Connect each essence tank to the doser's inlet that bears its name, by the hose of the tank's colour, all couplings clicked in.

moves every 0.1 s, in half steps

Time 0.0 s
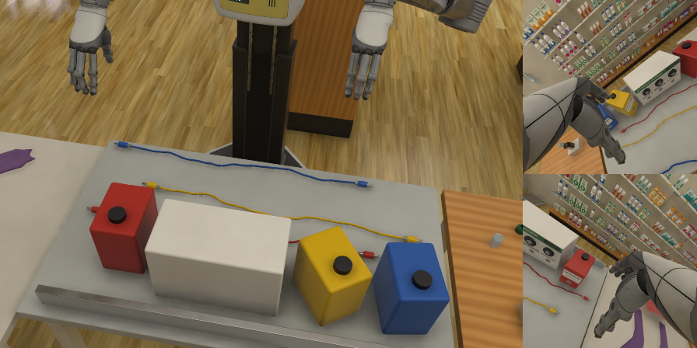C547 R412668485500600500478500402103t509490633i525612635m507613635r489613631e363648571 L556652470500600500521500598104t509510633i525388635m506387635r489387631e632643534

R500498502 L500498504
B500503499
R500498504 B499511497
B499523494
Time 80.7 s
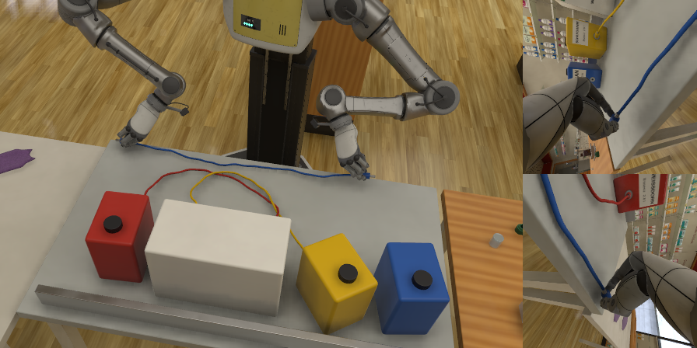C547 R405758523432572511481496402005t515532634i518559636m507547576r489543567e380666562 L583751491567573486518502598003t516463634i518436635m507451567r489453560e640718540

R501452504t502526491i504475488m500500497r500500497
R503460503t501517495i503482493m500500497r500501497
R500476502500502500500t500517495m500500497r500501497
Rt500517495m500500497r500501497
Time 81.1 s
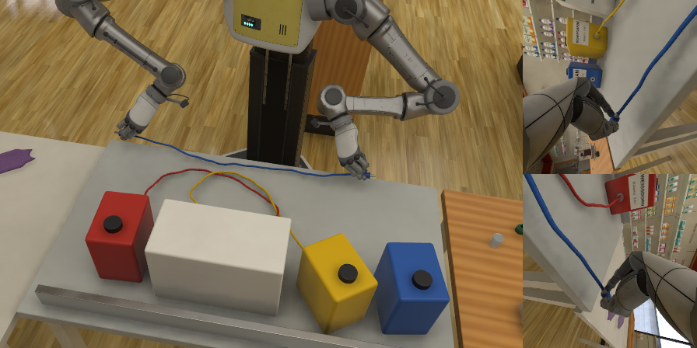C547 R405752523432573511480496402005t515531634i519559636m507547572r489544563e379660563 L583751491567573486518503598003t516463634i518436635m507451567r489453560e640718540

Rt500517495m500500497r500501497
Rt499518495m500500497
Rt499518495m500501498r500501499
Rt499518495m500501498r500502499
Rt499518495m500501499
Rt499519495
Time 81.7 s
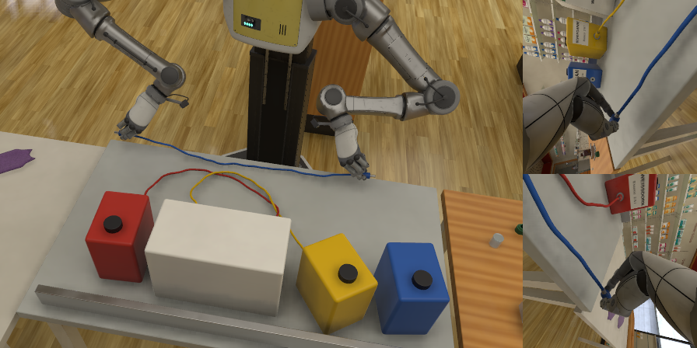C547 R405752523432573511480496402006t515531634i519559636m507548568r489547560e379660563 L583751491567573486518503598003t516463634i518436635m507451567r489453560e640718540

Rt498519495
R500498502t498519494
R502494500500496500500t498519494 L500496498500504500500
R506486499500490500500t497518494 L501492494500508500500
R515476495502484500500t497518494 L503486485500514502500
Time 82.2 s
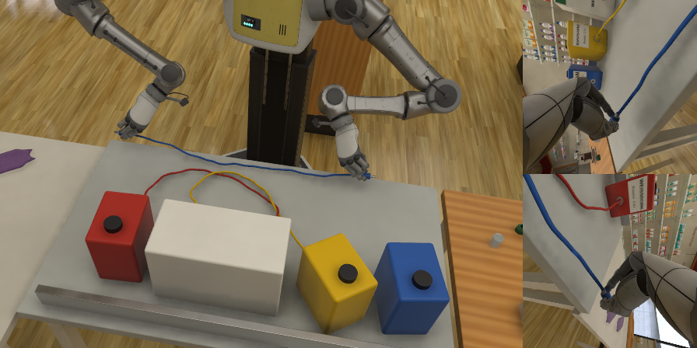C547 R406750522432572508485497401006t515531634i519559636m507548568r489547560e379659564 L583750489566573483522502598003t516463634i518436635m507451567r489453560e641717540

R526470488502476498500t497518494 L504482479499520504500
R539468481502470498500t496518494 L506480472499526504500t503480493i503521491
R548470475502466498500t496520494i502480492 L509478467499530504500t504476491i504524489
R556474467502464498500t496519494i502482492 L509482465499532504500t504473489i505527487
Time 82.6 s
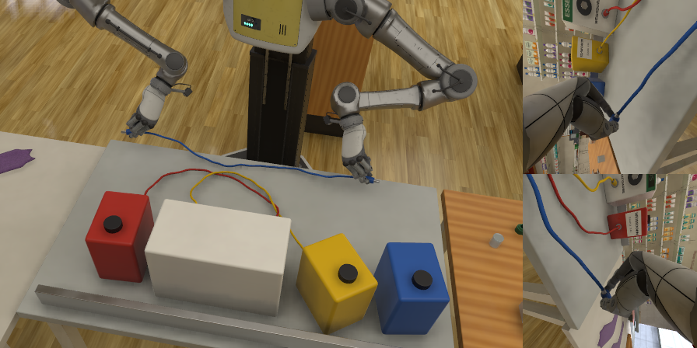C547 R415744517432573494507499400006t515531634i519559636m507548568r489547560e380653563 L584747482560575471540503592003t516463634i517437635m507451567r489453560e648705541

R563478462502464498500t496520494i502481492 L509484465497532507500t505469487i506530485
R569482458502464498500t496524492i503477489 L509488467497532507500t505466484i507533483
R573486457502462498500t497528490i504474487 L509490467499532506500t505466484
R576490455502462498500t497531488i505471484 L509492467499532506500t505466484i507533483
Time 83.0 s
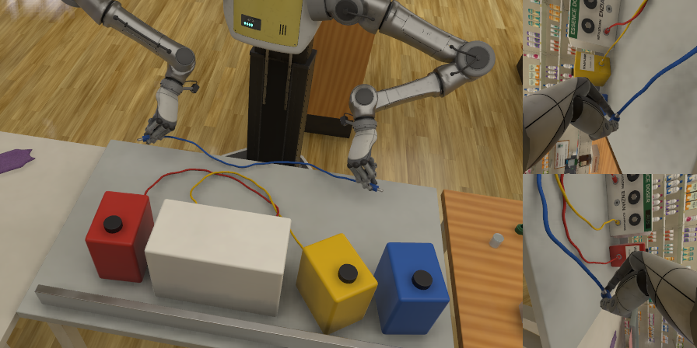C547 R430741507437574478533500406006t515531634i518558636m507548568r489547560e385649558 L586745474550576458559505580002t517462634i517437635m507451567r489453560e656689545

R578494452501464496500t497534487i506467482 L511492467499532506500t505467485e520420514
R579496452501464496500t498538484i507465479 L513494466497532507500t505467485e515424513
R581496449501462496500t498538484 L513496466497532507500t505467484
R582498445501462496500t498538484 L513498466499534504500t505466484
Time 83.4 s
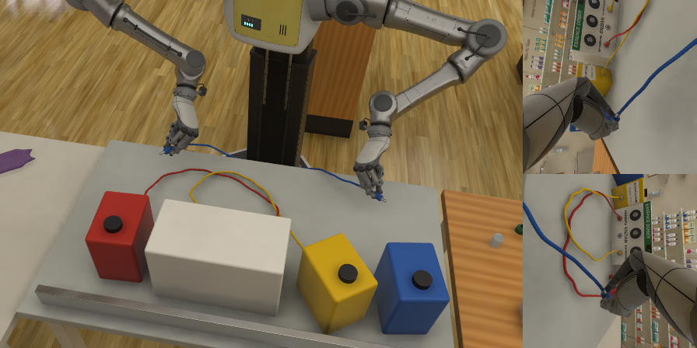C547 R448740495446575463557501418006t515531634i518558635m507548568r489547560e392647550 L588744466536577448576508565002t517462634i517437635m507451567r489453560e659673548

R584498443501464496500t497537484 L513498466499534504500t505466484
R580504444502464498500t497537484 L511500467499532506500t505467485
R578506444502462498500t497537484 L511500465499532506500t505467485
R575508442501462496500t496537484 L513498464499532504500t505467484
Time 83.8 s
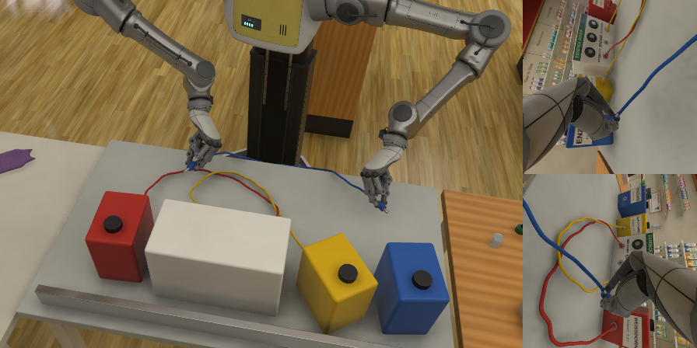C547 R466741482457576451576502436006t515531634i518558635m507548568r489547560e401646543 L589745458521578441588511545001t517462634i517437635m507451567r489453560e660668550

R573508441501462496500t496537484 L515496464499532504500t505467484
R571510439501462496500t496537484 L514496460499532506500t505467485
R568510438501462496500t495537484 L515498458499530506500t505467485
R564510437501464496500t495537484 L515500456499530504500t505467485
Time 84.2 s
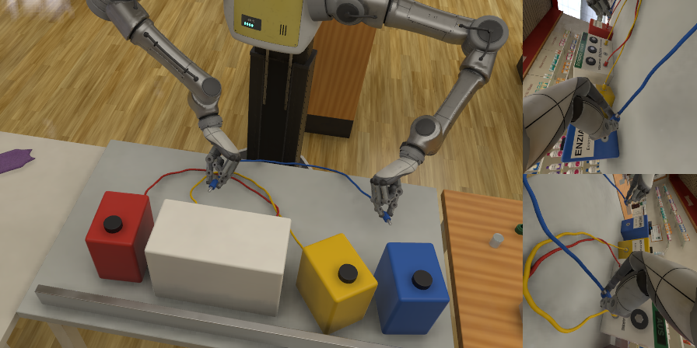C547 R481744468473578443591501458006t515531634i518558635m507548568r489547560e412645536 L592745449504578438596514524001t517462634i517438635m507451567r489453560e660673550

R559508434501464496500t495537484i506465479 L513500456499530504500t505467485
R550508438501466496500t495537484 L511502459499528504500t505467485
R541504446502472498500t494537484 L511504465499524504500t505467485
R528502461500480498500t494537484 L507502474500518502500t505467485
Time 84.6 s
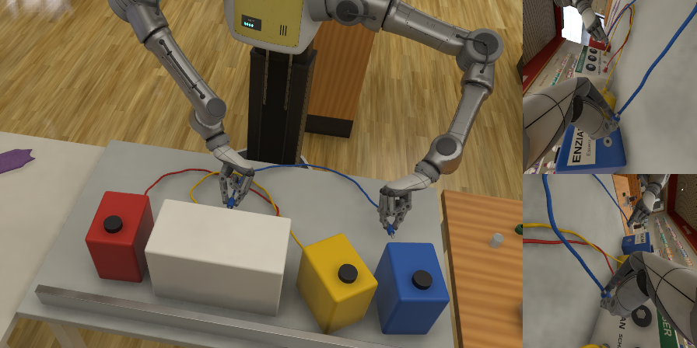C547 R492746455487579440598500480006t515531634i519558635m507548568r489547560e428642530 L594746440490578438598517505001t517462634i517437635m507451567r489453560e658680545

R517500476500488498500t494537484 L503500485500510500500t505467485
R504498491500494498500t493537484 L499498494500504500500t504470487i506530485
Rt491530488i504471485 Lt503478491i504523490r500499499
Rt493522493i503479491m500501499r500500499 Lt502486495i503515494m500500499
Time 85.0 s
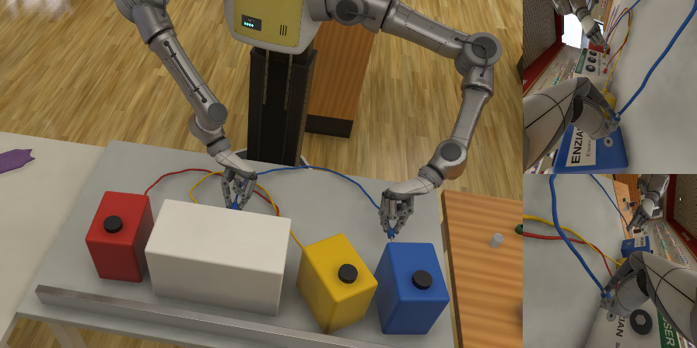C547 R494746453490579439599500484006t515531634i519558636m507548568r489547560e432642528 L594746439488578438598517502000t518456632i521445633m507451567r489453560e656681543

Rt494518494i502483493 Lt502486495i501516494
Rt494519495 Lt500490496i498510496m500500501
Rt494519494r500500501 Lt501486494i501514494m500500501r500501501
Rt494519494m500500501 Lt499504503i499494503m500502514r501504512
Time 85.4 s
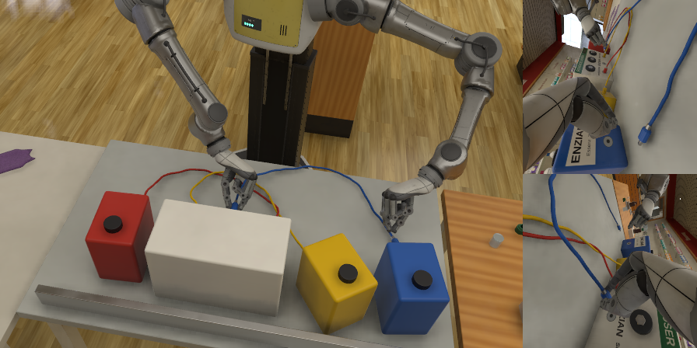C547 R494746453490579439599499484007t515530634i518558636m507549567r489547560e432642528 L594746439488578438598517502000t518456632i518445633m507451568r489453560e656681543

Rt494519494 Lt499502503i499497503
Rt494519494 Lt500501502
Rt494519494 Lt500496500i500503500
Rt494519494 Lt501489496i502510496m500499499r499500500
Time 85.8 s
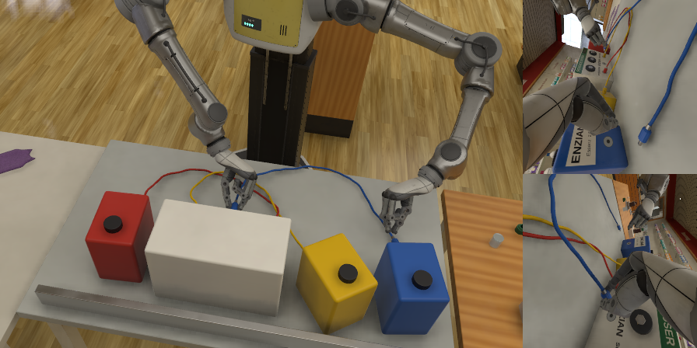C547 R494746453490579439599499483007t515530634i518558636m507549568r489547560e432642528 L594746439488578438598517502000t517457634i518443636m507453580r489457571e656681543

Rt494519494 Lt502484494i503516493m500500498r500500498
Rt494519494 Lt500493497i501507497r500500499
Rt494519494 Lt498508500i499492500m500500501
Rt494519494 Lt497518501i498482501r500500502
Rt494519494 Lt497518501i498482501
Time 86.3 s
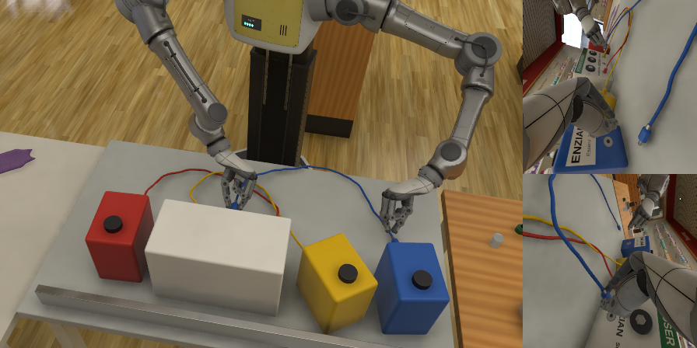C547 R494746453490579439599499483007t515530634i518558636m507549568r489547560e432642528 L594746439488578438598517502001t517462634i517437635m507453580r489457570e656681543

Rt494519494 Lr500500501
Rt494519494 Li500495500
Rt494519494
Rt494519494
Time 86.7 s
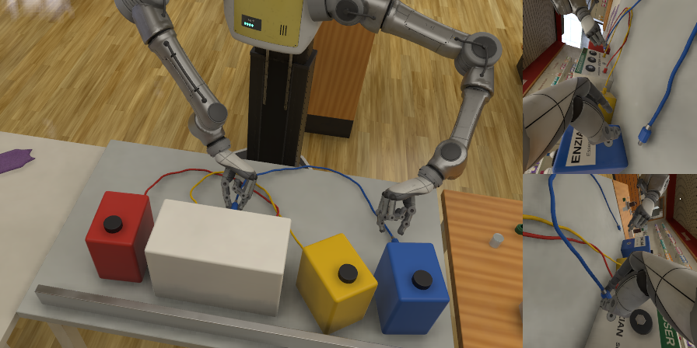C547 R494746453490579439599499483007t515530634i518558636m507549568r489547560e432642528 L594746439488578438598517502019t514474634i517425636m507453580r489457571e656681543

Rt494519494
Rt494519494
Rt494519494
Rt494519494
Rt494519494
Rt494519494
R500500500t494519494
R498504490t494519494
R497510478498500500500t494519494
R496518462496500501500t494519494
